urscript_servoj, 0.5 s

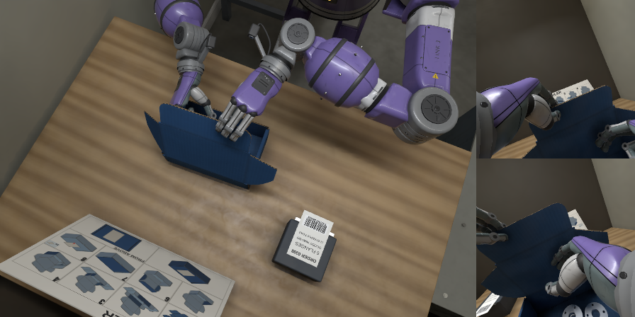R joints 33 55 -16 134 15 -37 105, 514 -153 957, 48 76 -44, 88 -44 20, 37, tips 15 21 125, 24 73 126, 6 73 126, -10 40 66. L joints 117 20 -84 125 12 -92 98, 527 -88 1070, 60 -31 -74, -78 0 -63, 0, tips 17 -48 119, 21 -59 125, 5 -58 124, -12 -63 121. Torso joints 369. Base. Camera 784 54 1792, -27 -12 -96, -38 92 -1
servoj([0.5762, 0.9644, -0.2729, 2.3401, 0.2559, -0.6499, 1.8324]) # right
rq_move(156) # right
set_thumb([0.015, 0.021, 0.125]) # right
set_index([0.024, 0.073, 0.126]) # right
set_middle([0.006, 0.073, 0.126]) # right
set_ring([-0.010, 0.040, 0.066]) # right
servoj([2.0375, 0.3434, -1.4596, 2.1851, 0.2057, -1.6030, 1.7127]) # left
rq_move(255) # left
set_thumb([0.017, -0.048, 0.119]) # left
set_index([0.021, -0.059, 0.125]) # left
set_middle([0.005, -0.058, 0.124]) # left
set_ring([-0.012, -0.063, 0.121]) # left
set_torso([0.369])
set_base([0.000, 0.000, 0.0000])

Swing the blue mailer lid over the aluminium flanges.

servoj([0.8987, 1.2603, -0.5422, 2.2514, 0.6550, -0.5364, 1.4798]) # right
rq_move(142) # right
set_thumb([0.015, 0.018, 0.125]) # right
set_index([0.024, 0.075, 0.126]) # right
set_middle([0.006, 0.075, 0.126]) # right
servoj([2.0333, 0.3503, -1.4582, 2.1290, 0.1811, -1.5422, 1.6934]) # left
set_thumb([0.018, -0.063, 0.111]) # left
set_index([0.020, -0.043, 0.118]) # left
set_middle([0.005, -0.051, 0.122]) # left
set_ring([-0.012, -0.060, 0.121]) # left
set_base([0.000, 0.000, 0.0002])
